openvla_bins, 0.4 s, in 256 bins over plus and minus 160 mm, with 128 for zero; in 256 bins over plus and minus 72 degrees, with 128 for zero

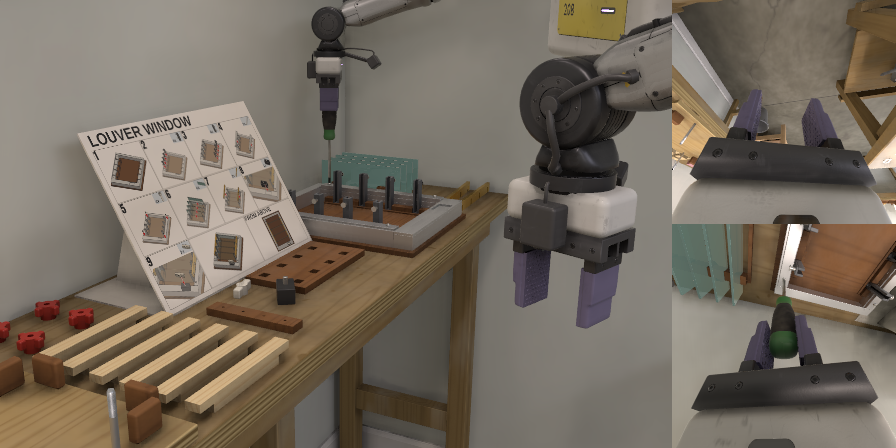R -15 -267 1703, 0 96 28, -5 28 -96, 29. L 198 66 673, 0 96 28, 66 21 -73, 52. Base. Camera 453, 0 -96 -28

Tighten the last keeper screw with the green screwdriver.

126 128 128 128 140 131 53 128 128 128 128 128 128 140 128 128 128
